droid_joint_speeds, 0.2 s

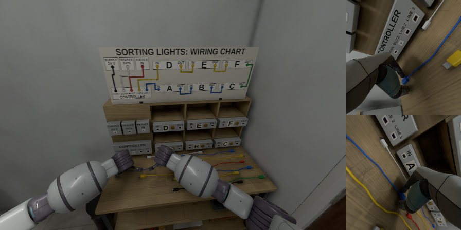R joints 56 17 -61 93 1 -91 35, 732 -21 21, 9 -46 -88, 98 19 0, 16, tips 22 33 153, 23 85 155, 9 54 93. L joints 50 47 -55 106 10 -90 47, 673 335 21, -7 46 -88, -99 -17 -1, 16, tips 21 -32 153, 23 -83 155, 9 -54 92. Torso joints 539. Base. Head 0 29. Camera 156 0 695, 88 0 -48, 0 -100 0

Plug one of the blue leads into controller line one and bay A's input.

[0.00, 0.01, 0.01, 0.02, 0.01, -0.02, -0.01, 0.92, -0.002, 0.031, -0.007, 0.009, -0.036, -0.010, -0.001, 0.001, -0.011, 0.00, 0.00, 0.01, 0.03, 0.01, -0.03, 0.00, 0.85, -0.001, -0.007, 0.000, 0.000, 0.000, 0.000, 0.000, 0.000, 0.000, 0.001, 0.000, 0.000, 0.00, 0.00, 0.00]
